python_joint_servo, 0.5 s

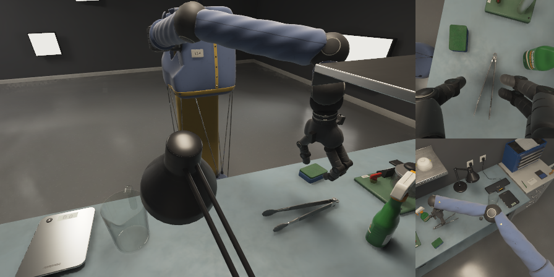R joints 101 -3 -115 48 -69 34 134, 980 136 165, -4 19 -98, 98 18 0, 68, tips 0 -51 176, 15 39 168, -15 39 168. Torso joints 778. Camera 1444 -351 603, -84 23 -49, 27 96 -3
arm.servo_j([1.767, -0.047, -2.013, 0.832, -1.210, 0.585, 2.343])
arm.gripper.move(0.068)
arm.move_thumb(0.000, -0.051, 0.176)
arm.move_index(0.015, 0.039, 0.168)
arm.move_middle(-0.015, 0.039, 0.168)
torso.move(0.778)

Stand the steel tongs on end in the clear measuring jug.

arm.servo_j([1.620, -0.119, -2.047, 0.622, -1.145, 0.566, 2.398])
arm.gripper.move(0.049)
arm.move_thumb(0.000, -0.041, 0.168)
arm.move_index(0.015, 0.035, 0.161)
arm.move_middle(-0.015, 0.035, 0.161)
torso.move(0.782)
